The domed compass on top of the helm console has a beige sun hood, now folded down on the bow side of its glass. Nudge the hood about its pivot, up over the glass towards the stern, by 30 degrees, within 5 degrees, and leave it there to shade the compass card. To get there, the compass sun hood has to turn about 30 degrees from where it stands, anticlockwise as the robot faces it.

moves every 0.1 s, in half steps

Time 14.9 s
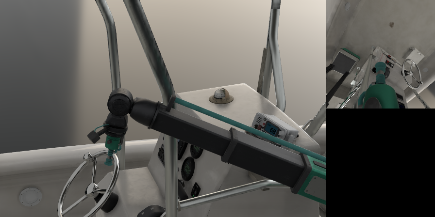C524 R462703591481598492409486539040e494665594

hold
R500494500
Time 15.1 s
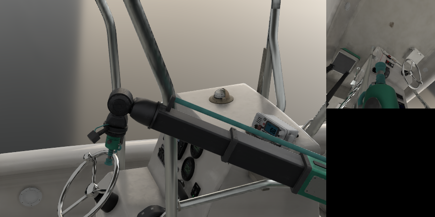C524 R462703591481598492409486539040e494665594

R500482500e500482500
R500470500e500470500
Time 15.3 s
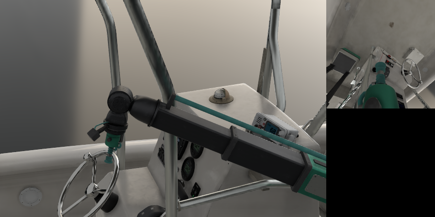C524 R462700591481598492409486539040e494664594

R500468500e500468500
R500480500e500478500
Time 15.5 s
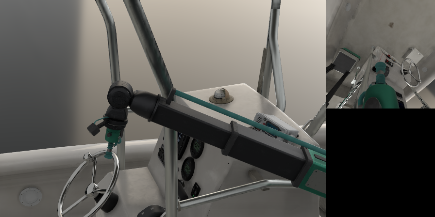C524 R462697591481598492409486539040e494660594

hold
hold
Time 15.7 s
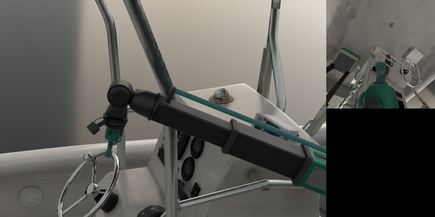C524 R462697591481598492409486539040e494659594

R500500500
hold
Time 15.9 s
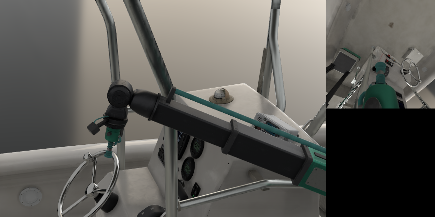C524 R462697591481598492409486539040e494659594

hold
R519502486505500505500
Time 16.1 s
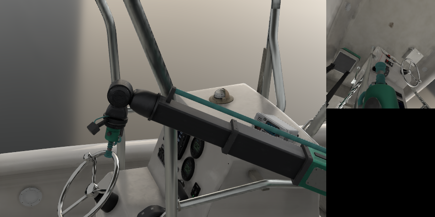C524 R462697591481598492409485539040e494659594

R542504468510500508500
R571502458513502514500
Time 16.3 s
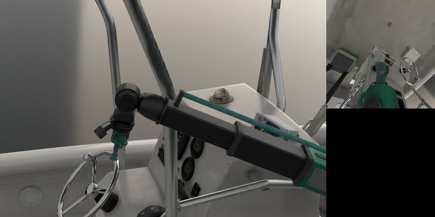C524 R468697587477597496410480538040e500660589

R590500454516502519500
R603498463515502521500
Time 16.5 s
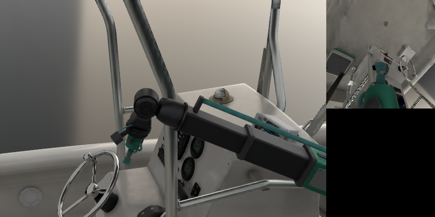C524 R478697582469595503412471537040e512661582

R606496477513504522500
R604498498511506520500
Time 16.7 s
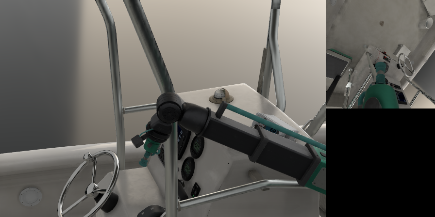C524 R490697580462592507415462537040e527663578

R605498510507508521500
R602498527502512520500
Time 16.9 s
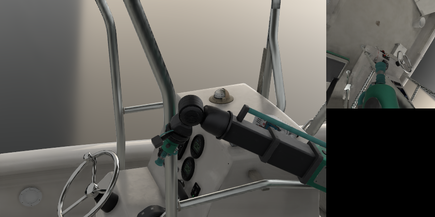C524 R501697582455589511420455539040e541665577

R601500542502514518500
R590502556499516515500
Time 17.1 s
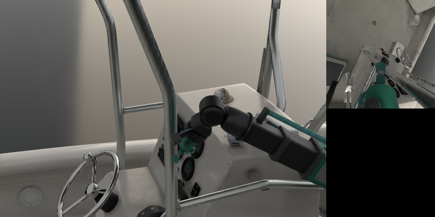C524 R512697587450586513425450543040e555667580

R581502564497516513500
R578504575494520511500
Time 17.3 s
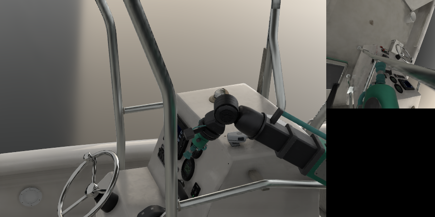C524 R521697594447583515431447549040e566669585

R573504582492522512500
R564504586492522510500
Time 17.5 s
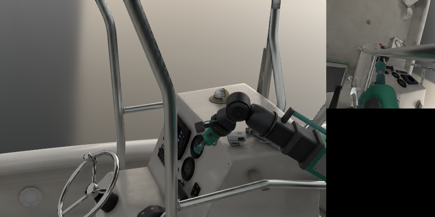C524 R528697603444581517438446556040e574671592

R556504590491524508500
R551504595493526508500
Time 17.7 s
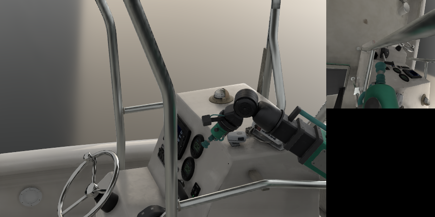C524 R534698614444580519445446564040e581672599

R545502597493526508500
R540500600493526506500
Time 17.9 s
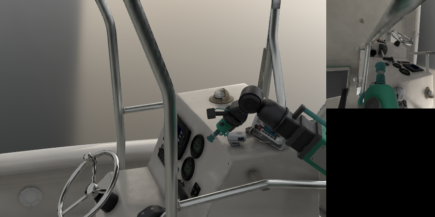C524 R539698624444579523453447570040e586673606

R538500602491526506500
R535500603493526506500
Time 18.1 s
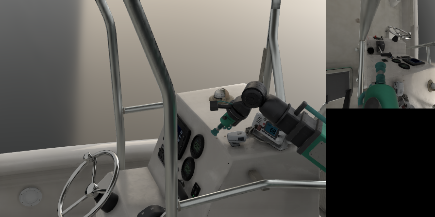C524 R543698635444579525461448576040e589673614

R532500601495526503500
R531500604493526504500
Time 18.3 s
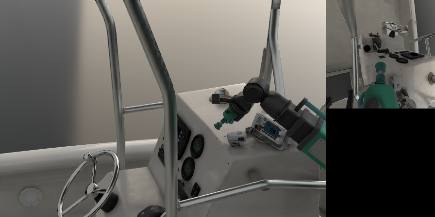C524 R546698646446579528469450581040e591673622

R531500604493526506500
R531500606495526505500
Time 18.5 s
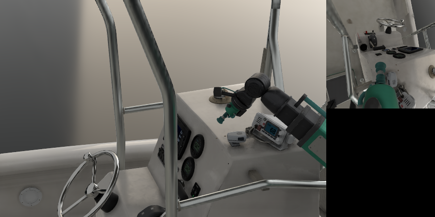C524 R550698658447579531478451585040e593673630

R528500602497524503500
R527500605497524503500
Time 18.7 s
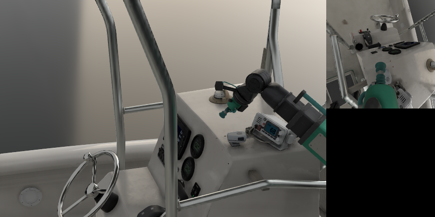C524 R553698669449579535486453587040e595673638

R527502607495524503500
R528502602495522505500
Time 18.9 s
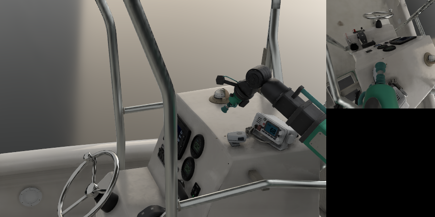C524 R556699681451579537495455589040e596673647

R528502602497522505500
R528504602497522503500
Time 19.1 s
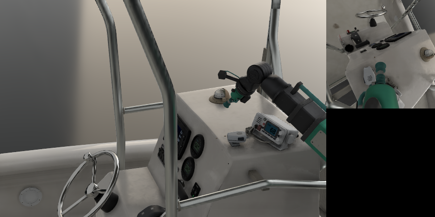C524 R559699692452578540503456590040e598673656

R529506604497520503500
R529506604497520505500
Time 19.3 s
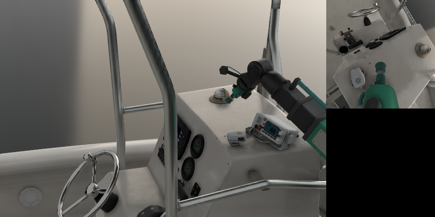C524 R562699703454578542510458590040e599673665

R528508600497520507500
R529510604497520507500
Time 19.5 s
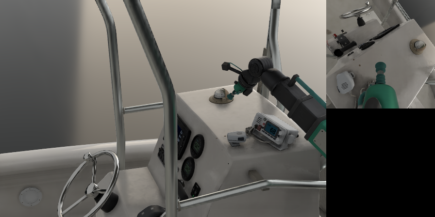C524 R565700715455578544518459590040e601674674

R528510602497518507500
R528514602497518507500
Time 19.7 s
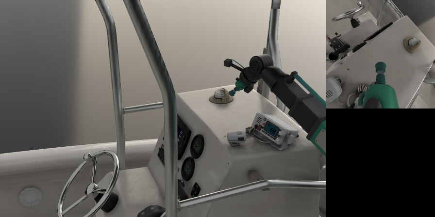C524 R568702726456577546525461589040e602674683

R528516602498518509500
R527518605498516509500
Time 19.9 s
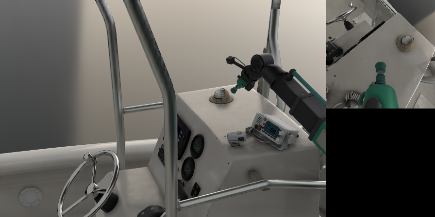C524 R571704737457576548532463587040e604676692

R526518601496516511500
R524522601497516513500
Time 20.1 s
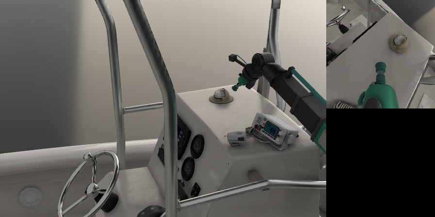C524 R574706748456575550539466586040e606678702

R522524600497514513500
R517522586497512513500
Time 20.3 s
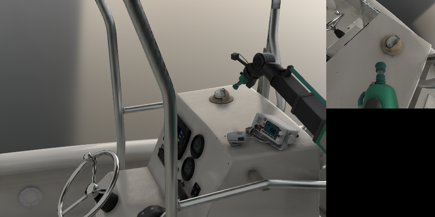C524 R576709759455574551544469584040e608680711

R512520575499512513500
R509516553498508511500
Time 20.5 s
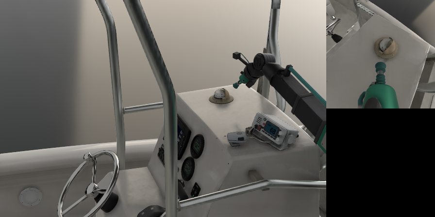C524 R577711766454572552549472583040e610683719

R506512538500504508500
R502506520
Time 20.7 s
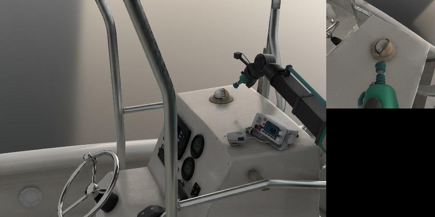C524 R578712770452571552551473582040e611684723

R499502506500502500500
hold
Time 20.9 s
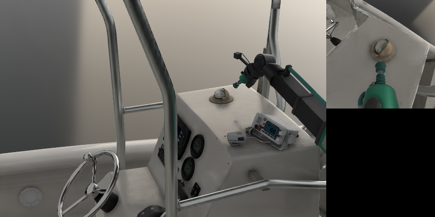C524 R578712770453571552551473582040e611685723

R500498498
hold
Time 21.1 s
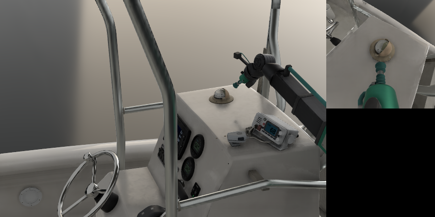C524 R578712770453571553551473582040e611685723

hold
R497510513495498503500
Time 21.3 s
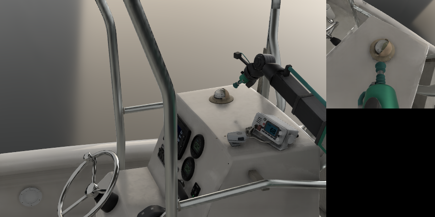C524 R578712770453571552551474582040e611685723

R492522528489498504500
R487532544482496504500
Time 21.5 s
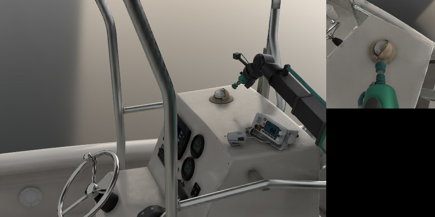C524 R577715774451573548551479584040e611686727

R484540550477496505500
R481540545473496508500
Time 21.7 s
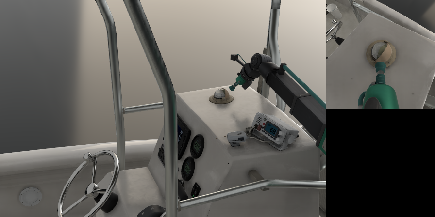C524 R575719780449576540550488586040e610688736

R481538535471494508500
R484528520481496506500
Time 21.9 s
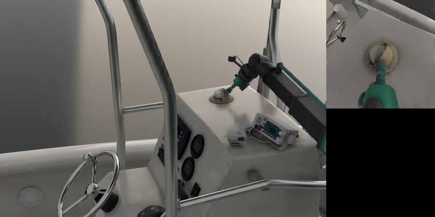C524 R573723783445578531548498588040e609691744

R488518509
R492512502
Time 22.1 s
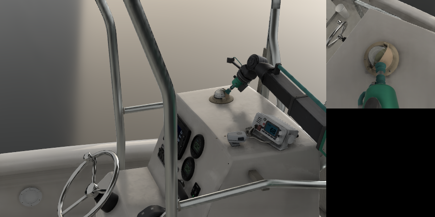C524 R572725783445578530548500588040e608692746

R495506503
R495504503501500496500
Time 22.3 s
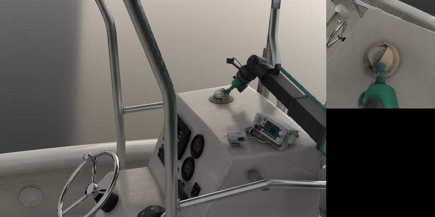C524 R571725784445578530548499588040e608693747

R494500501504500491500
R494498499505498485500
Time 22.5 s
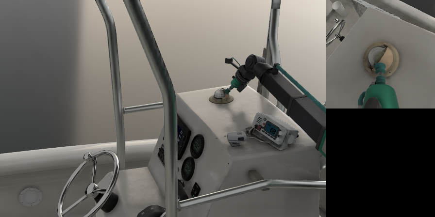C524 R571725784448580532548496588040e606692746

R491498498506498478500
R491498498507498476500
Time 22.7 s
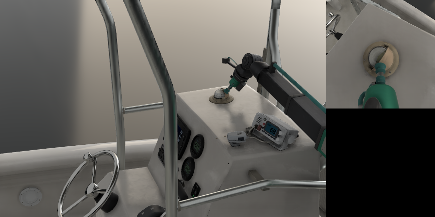C524 R570725783455583533546490588040e603691746

R491498498509498474500
R491498498509498474500
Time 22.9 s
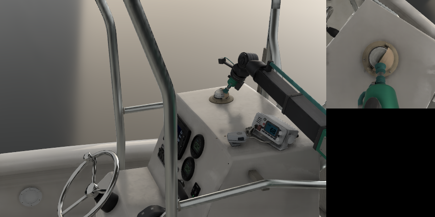C524 R569724783463586535544483588040e599689745

R492498500507500476500
R494500499504500483500
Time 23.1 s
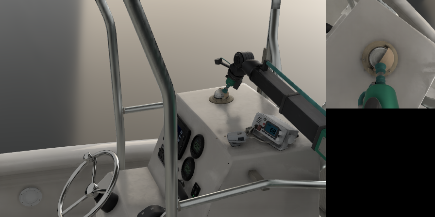C524 R569724783470588538542477588040e595688744

R494500499503500487500
hold
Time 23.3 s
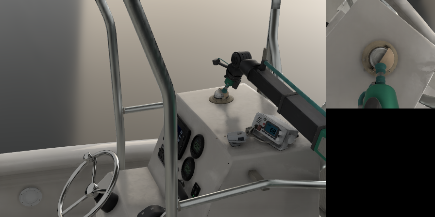C524 R568724783474589538541474587040e593687743

R498500500502500498500
hold
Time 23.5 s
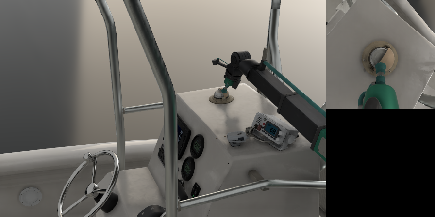C524 R568724783474589539541474587040e592687743

hold
R502496498
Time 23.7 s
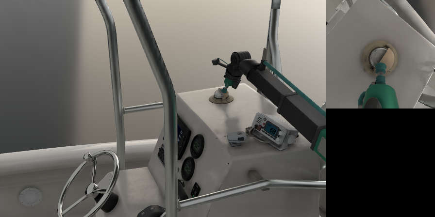C524 R568724783474588539541474587040e592687743

R503486495
R508472488
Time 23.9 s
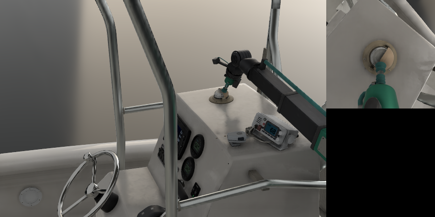C524 R569722782474588539541474587040e592686742

R514460479502500500500
R521450457515500503500
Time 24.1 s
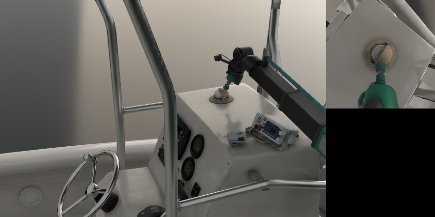C524 R570717779474588540541472587040e594682740

R526444439530500506500
R525450435532500505500
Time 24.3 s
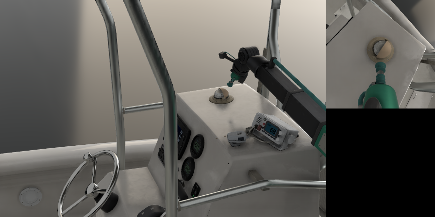C524 R573711772472581551542463583040e597679730

R521456444528500504500
R514468462519500504500
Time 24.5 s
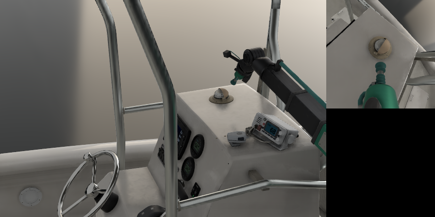C524 R575707767471576558543456579040e600678720

R511478473515500503500
R505490487
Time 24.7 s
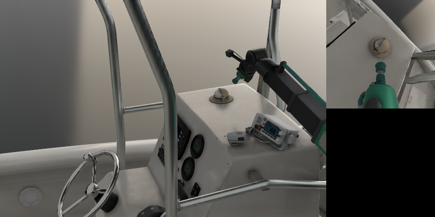C524 R576705764470573561543453577040e602678715

hold
hold
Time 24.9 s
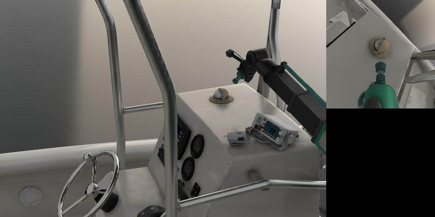C524 R576705764470573562543453577040e603678714

R500500500
hold
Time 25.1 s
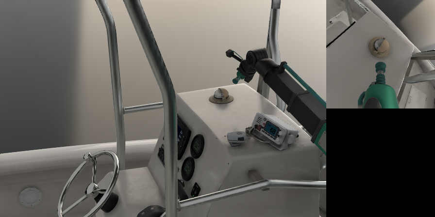C524 R576704764470573562543453577040e603678714

hold
hold
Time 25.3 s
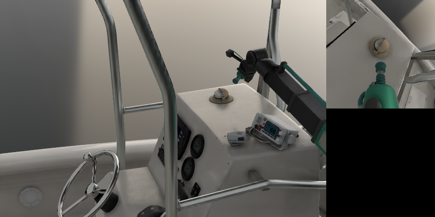C524 R576705764470573562543453577040e603678714

hold
hold
